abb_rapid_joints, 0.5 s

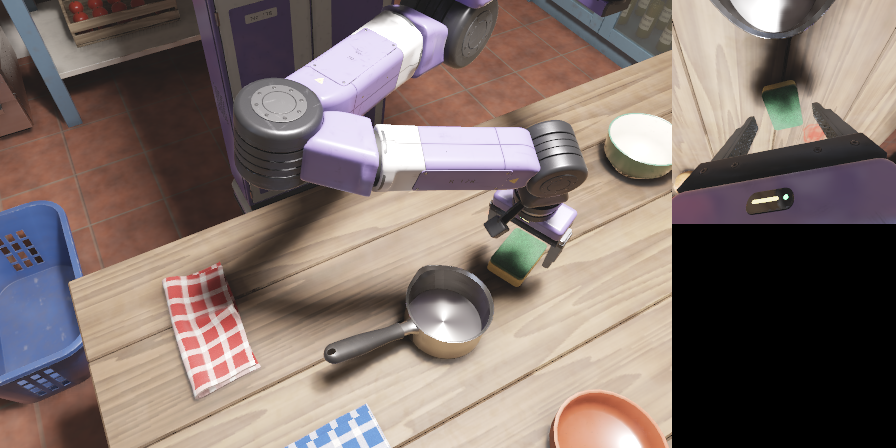R joints 72 96 -95 142 100 -72 136, 588 12 80, -10 24 -97, -93 -37 1, 92. Torso joints 285. Camera 914 -504 823, -54 28 -80, 46 89 0
MoveAbsJ [72.2,95.7,-95.2,142.3,100.0,-71.7,135.8], vmax, fine, tool0;
g_MoveTo 91.9;
Set_torso [284.8];

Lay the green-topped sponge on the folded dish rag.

MoveAbsJ [69.9,91.1,-103.2,142.6,90.1,-69.8,139.3], vmax, fine, tool0;
